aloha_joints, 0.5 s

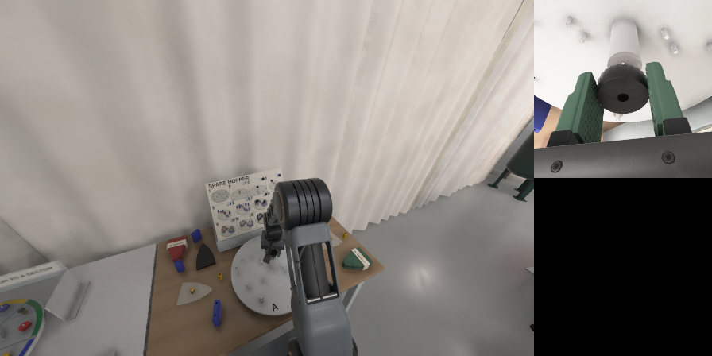R joints 11 31 116 0 33 -165, 457 -79 954, 0 0 -100, 45 89 0, 39. Torso joints 594. Base. Camera 22 132 1643, 78 -33 -54, -39 -92 0
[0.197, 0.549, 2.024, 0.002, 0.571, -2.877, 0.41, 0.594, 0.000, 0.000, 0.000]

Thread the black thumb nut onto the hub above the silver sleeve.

[0.199, 0.582, 2.018, 0.003, 0.544, -2.878, 0.33, 0.594, 0.000, 0.000, 0.000]
